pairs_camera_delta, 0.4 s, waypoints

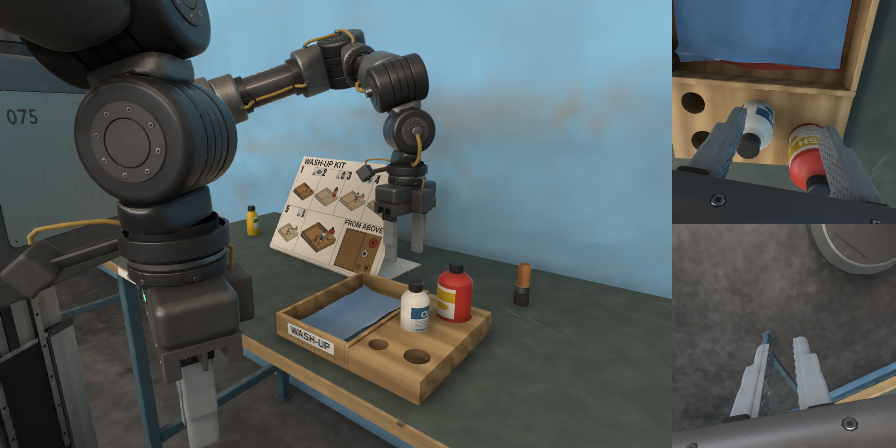R -104 147 311, 1 96 27, -50 -23 84, 18. L 123 46 731, 2 96 26, 76 -18 63, 62. Base. Camera 401, -2 -96 -27

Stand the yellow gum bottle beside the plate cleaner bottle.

R: position x=+0 y=+0 z=+0 rotation rx=+0.1 ry=+0.1 rz=+0.1 | L: position x=-11 y=-16 z=+46 rotation rx=+0.4 ry=+6.2 rz=+1.5 | base forward=+0 left=+0 turn_left=-0.1
